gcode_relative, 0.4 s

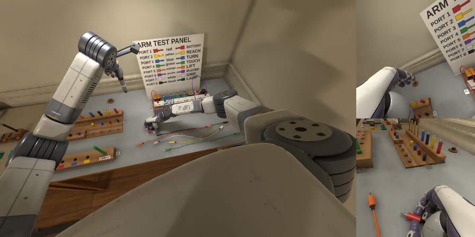R 527 -38 -2, -30 42 -86, 81 58 0, 1, tips 18 33 106, 19 56 107, 7 43 71, -10 40 64, -21 39 58. L 625 -13 356, 0 0 -100, -100 0 0, 96, tips 15 12 123, 21 -106 124, 4 -106 125, -13 -107 122, -28 -104 102. Base. Camera 112 -32 741, 48 -25 -84, -46 -89 0

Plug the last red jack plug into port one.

T1 G91 G1 X1.2 Y-1.8 Z21.2 A-2.1 B-3.4 C6.7 S0.0
T1 M100 (thumb) 0.2 1.3 -0.9
T1 M100 (middle) 0.1 0.1 -3.9
T1 M100 (ring) 0.2 -0.2 -4.0
T1 M100 (little) -0.6 0.1 -2.8
